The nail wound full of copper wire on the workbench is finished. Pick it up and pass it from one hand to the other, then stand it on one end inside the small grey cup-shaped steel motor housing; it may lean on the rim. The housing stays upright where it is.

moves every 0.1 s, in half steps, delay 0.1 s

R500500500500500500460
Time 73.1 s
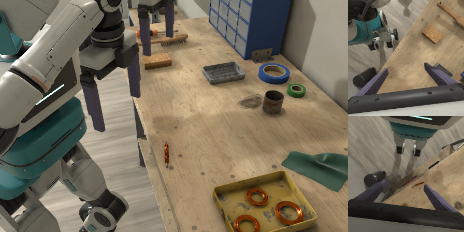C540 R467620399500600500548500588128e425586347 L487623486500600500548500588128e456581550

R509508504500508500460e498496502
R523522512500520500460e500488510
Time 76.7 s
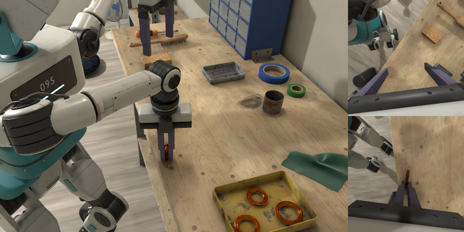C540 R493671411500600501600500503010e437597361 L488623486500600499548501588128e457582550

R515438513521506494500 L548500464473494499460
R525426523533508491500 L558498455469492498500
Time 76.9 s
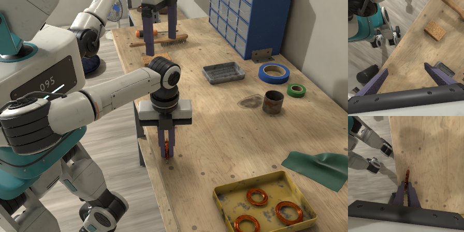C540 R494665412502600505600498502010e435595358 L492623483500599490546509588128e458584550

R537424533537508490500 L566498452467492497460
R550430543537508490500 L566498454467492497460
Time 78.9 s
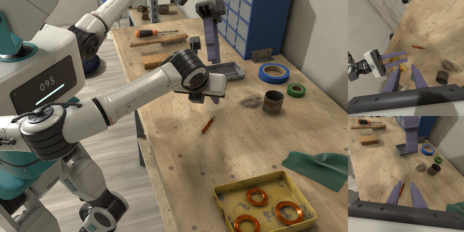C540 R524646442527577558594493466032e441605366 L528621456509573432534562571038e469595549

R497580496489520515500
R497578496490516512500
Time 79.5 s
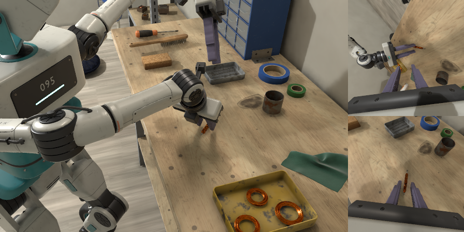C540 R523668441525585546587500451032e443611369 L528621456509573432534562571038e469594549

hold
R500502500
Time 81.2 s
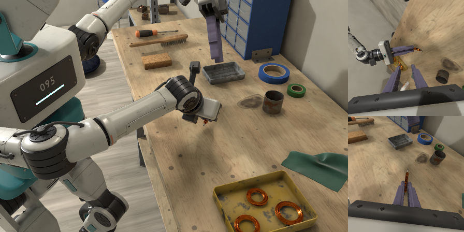C540 R525657442534571562589497454011e439614357 L531620457508569428534566567038e469597550

R511440506531494483500 L512496508494500499500
R513442503529494482500 L511496506494500499500
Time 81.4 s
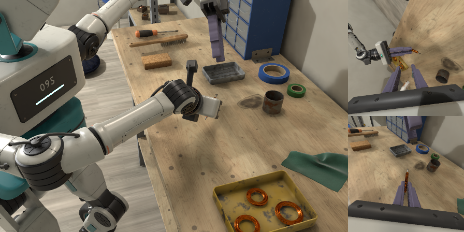C540 R525652443536564568590497456011e439615355 L532620458508568427534567566038e469597550

R517442503529494482500 L511496506494500501500
R523444503529494482500 L512496508494500501500
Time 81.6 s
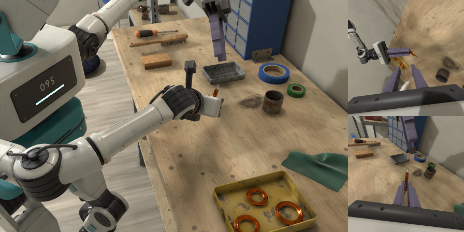C540 R527645443538553575590495457011e438619352 L533619459508566425534569564038e470599551

R527450501529496482500 L511498506
R525462501525496485500 L509496504496500501500
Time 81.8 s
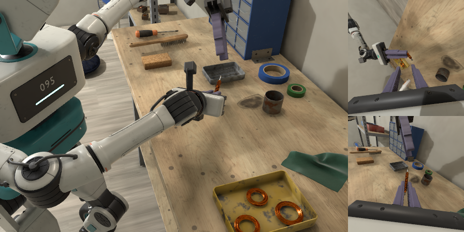C540 R529639443540542581591494459011e438623352 L534619459508565424533570563038e470599551

R522474500522496487500 L507496503496500501500
R515486501513498491500
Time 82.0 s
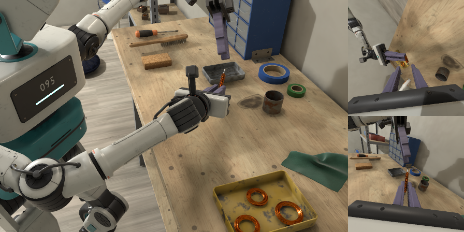C540 R532635443541532586591492460011e438628353 L535618460507564423533571562038e470599550

hold
hold
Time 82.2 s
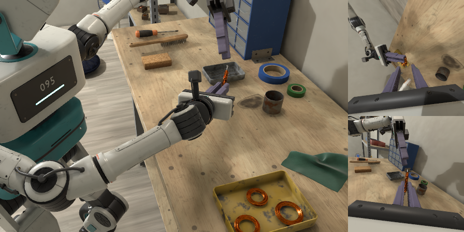C540 R534633443541525588591491460011e439631355 L536618460507563422533572561038e470599550

hold
L500508492
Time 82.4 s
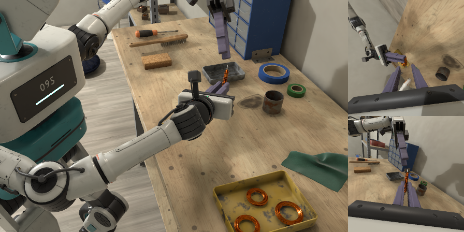C540 R534633443541525588591490460011e438631355 L536618460507563423533572561038e470599550

L502518479
L503528465
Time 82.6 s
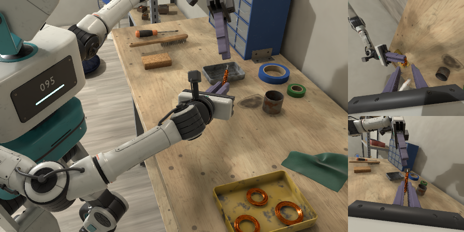C540 R534633443541525588591490460011e438631355 L536619459507563423533572561038e471599550

L503534456
L503530463498498498500
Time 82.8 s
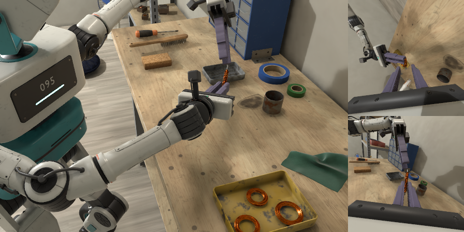C540 R534633443541526587591490460011e438631355 L536623454507563423533572561038e472598548

L503522473
L503514483
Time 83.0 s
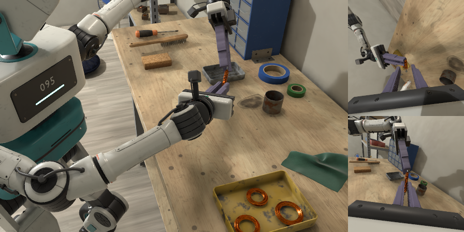C540 R534633443541526588591490460011e438631355 L536626451508562422533572561038e473598548

L502510487
hold
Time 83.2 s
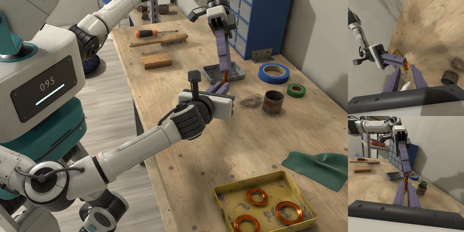C540 R534633443541526588591490460011e438631355 L536627449508562422533572561038e473598548

hold
L500500500500500500462
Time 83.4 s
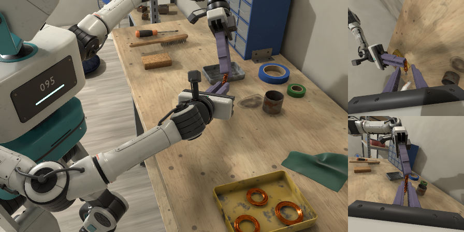C540 R534633443541526588591490460011e438631355 L536628448508562422533572561038e473598548

L500500500
hold
hold
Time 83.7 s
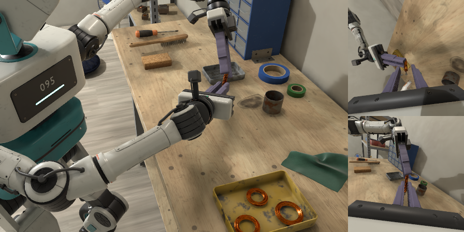C540 R534633443541526588591490460011e438631355 L536628448508562422533572561019e473598548

hold
hold
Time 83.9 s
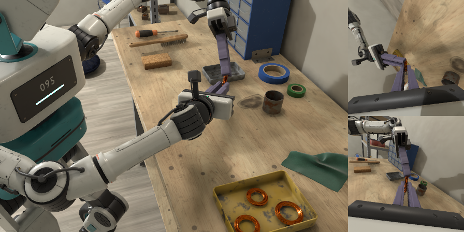C540 R534633443541525587591490460011e438631355 L536628448508562422533572561011e473598548

hold
hold
R500500500500500500527
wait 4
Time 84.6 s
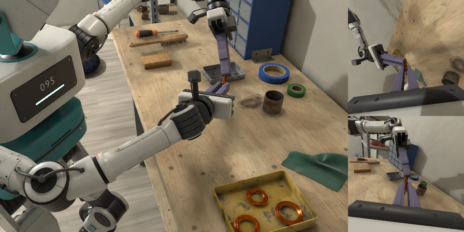C540 R534633443541525587591490460021e438631355 L536628448508562422533572561011e473598548

hold
R493496487 L502500502502500500500
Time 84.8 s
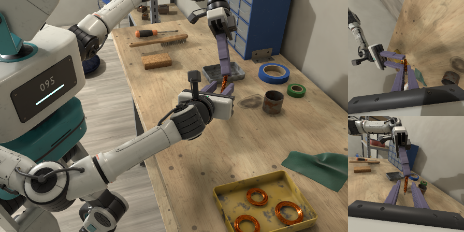C540 R534633443541525587591490460038e438631355 L536628448508562422533572561011e473598548

R482490463 L507500505505500497500
R473482438 L518500509513498491500
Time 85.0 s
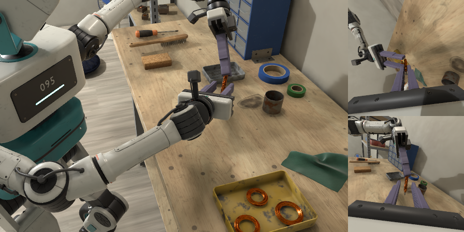C540 R533632442541526587591490460038e437631351 L537628449508563423533571562011e473597547

R466478425 L534502516520496486500
R467480429 L550504523525494483500
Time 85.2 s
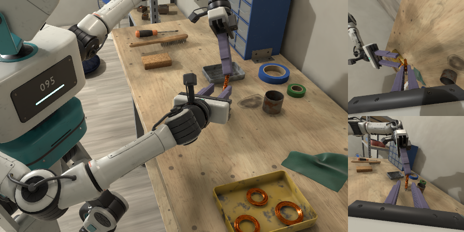C540 R529630434542525587591490460038e433631344 L539628450512567426536566566011e474594545

R474486444 L561506528527494482500
R485490466e483494475 L566508531529494482500
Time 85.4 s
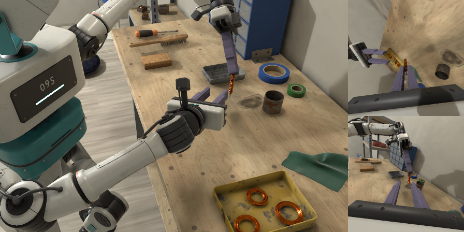C540 R526628427542525587591490460038e430631340 L545628452518572433538557572011e475589542

R493496487e494492489 L566510531529494482500
L566510531527492480500
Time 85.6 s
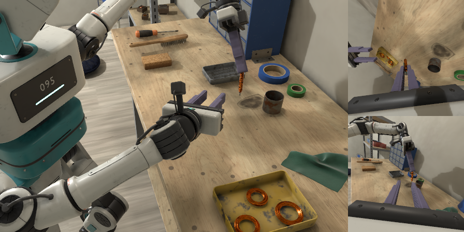C540 R525627424542525587591490460038e429630338 L551629455522577440540549577011e475587540

L568512533527492480500
L568512533527494480500
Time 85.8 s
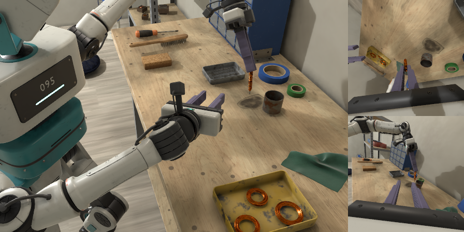C540 R524627424541526587591490460038e429630338 L560631459531581451541535584011e477583534

L566516531527494482500
R500500500 L557514529525494483500
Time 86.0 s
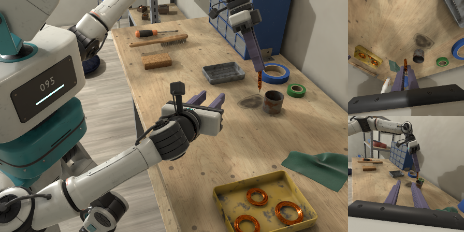C540 R524627424541526587591490460038e429630338 L565632462536583457542527587011e478582531

L545512521523496483500
L528506515516496489500e505496487
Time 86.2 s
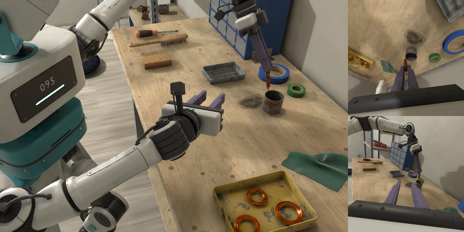C540 R524627424541526587591490460038e429630338 L572633465542584466541515590011e480580527

L511502506507498494500
hold
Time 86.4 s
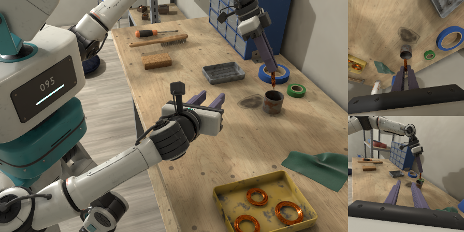C540 R524627424541525587591490460038e429630338 L576634467547584473540507591011e480579526

hold
hold
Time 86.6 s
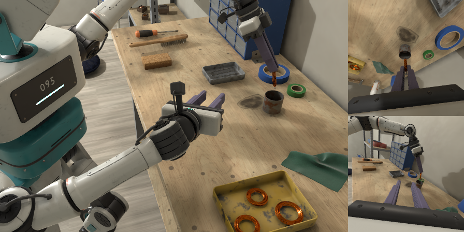C540 R524627424541526587591490460038e429630338 L576634467548584473541507591011e480579526

L500522500
L500544500
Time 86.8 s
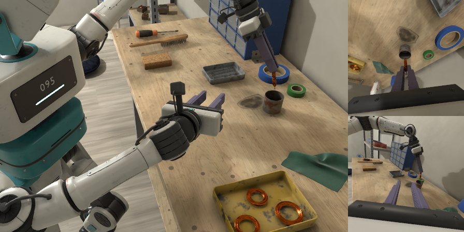C540 R524627424541525587591490460038e429630338 L576635466548584473541507591011e480579526

L500562500
L500566500
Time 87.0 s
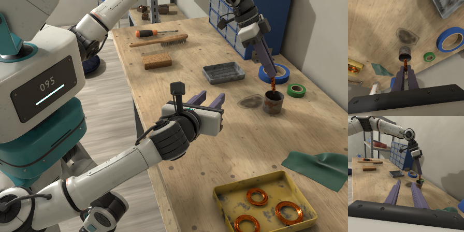C540 R524627424541526587591490460038e429630338 L576643466547584473541507591011e481581527

L500558502
L500544500
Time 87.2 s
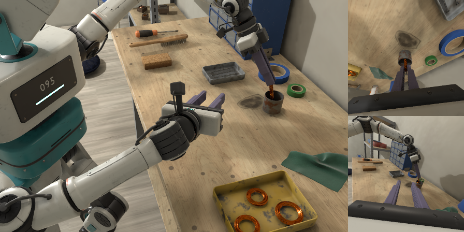C540 R524627424541526587591490460038e429630338 L576649467547584473541507591011e482583527

L498528500
L498516500
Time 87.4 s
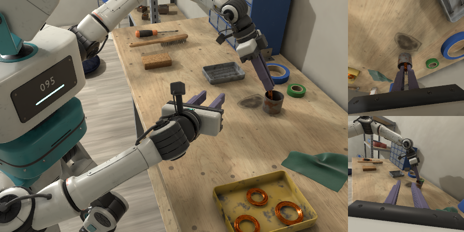C540 R524627424541526587591490460038e429630338 L576652467547584473541507591011e483584527

hold
hold
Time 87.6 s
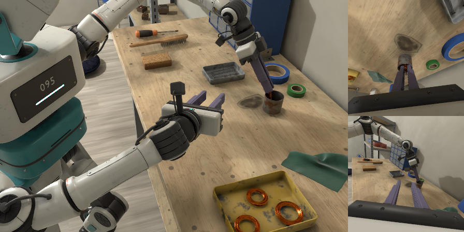C540 R524627424541526587591490460038e429630338 L576654467547584473541507591011e483584527

L500500500
hold
L500500500500500500535
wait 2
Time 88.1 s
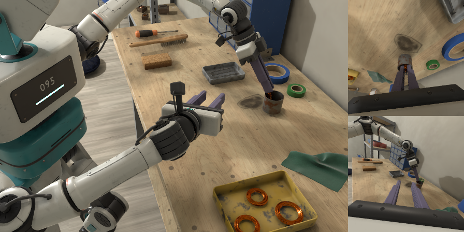C540 R524627424541525587591490460038e429630338 L576654467547584473541507591011e483584527

hold
hold
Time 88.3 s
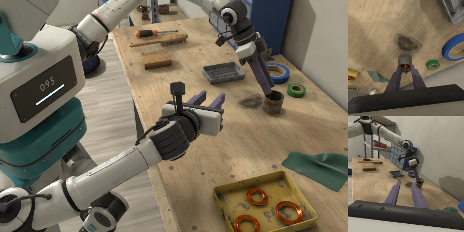C540 R524627424541525587591490460038e429630338 L576654467547584473541507591046e483584528

hold
L498496500
L489470506
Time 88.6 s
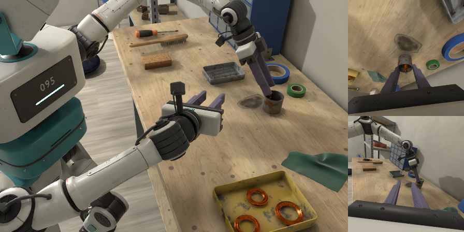C540 R524627424541525587591490460038e429630338 L576654467547584473541507591046e483584528

L478440513
L471414516
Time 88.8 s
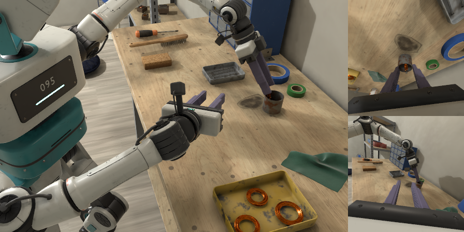C540 R524627424541526587591490460038e429630338 L574649468548584473541507591046e480582530

L471404516
L476406513
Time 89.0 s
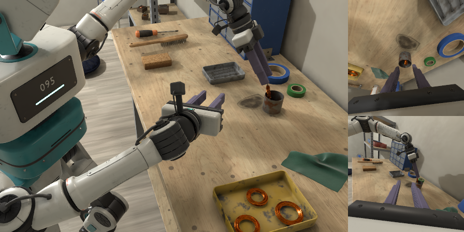C540 R524627424541525587591490460038e429630338 L572642469548583473541507591046e478581531

L482416510
L489450504
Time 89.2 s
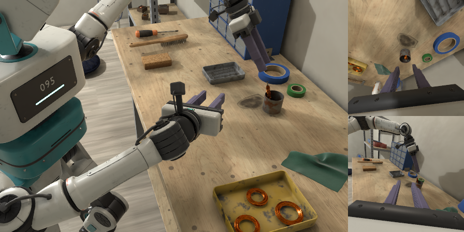C540 R524627424541525588591490460038e429630338 L569632471548583472541507591046e475579532

L496484503
L500500500
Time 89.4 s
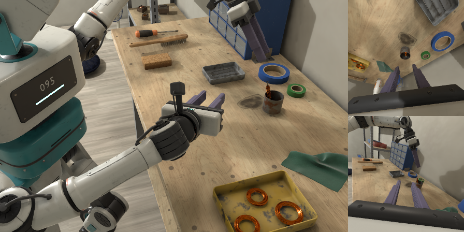C540 R524627424541525588591490460038e429630338 L567625471548583473541507591046e474577532

hold
hold
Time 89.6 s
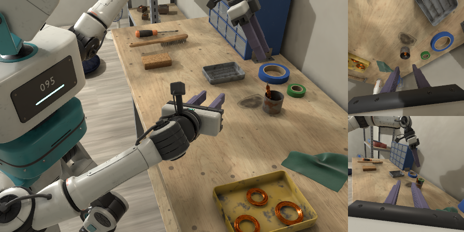C540 R524627424541526587591490460038e429630338 L567625471548584473541507591046e474577532

hold
hold
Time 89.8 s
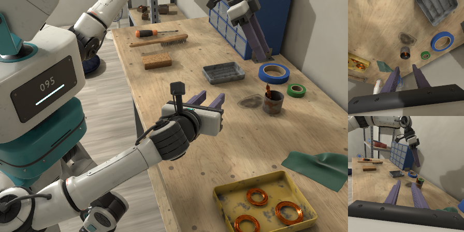C540 R524627424541525587591490460038e429630338 L567625471548584473541507591046e474577532

hold
hold
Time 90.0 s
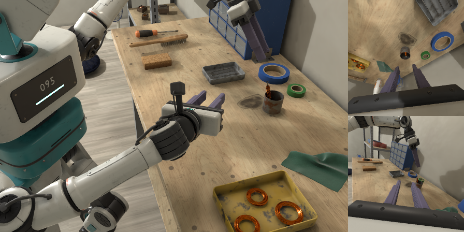C540 R524627424541526587591490460038e429630338 L567625471547584473541507591046e474577532

hold
hold
